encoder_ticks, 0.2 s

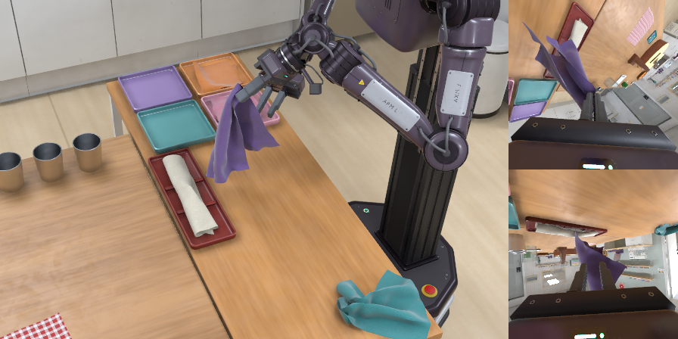R joints -33 42 -27 122 4 -4 16, 371 -80 155, 74 57 -34, -61 79 0, 22. L joints 12 23 -36 130 -14 -80 -6, 489 41 315, 74 -19 -65, 64 47 60, 2. Torso joints 791. Base. Camera 1067 1300 1339, -33 -67 -67, -91 42 3
1667,2530,1738,3442,2094,2006,2234,22,2179,2310,1643,3532,1889,1134,1975,2,791,0,0,2048

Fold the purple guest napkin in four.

1666,2531,1738,3442,2094,2006,2234,22,2187,2317,1630,3529,1903,1140,1995,3,791,0,0,2048
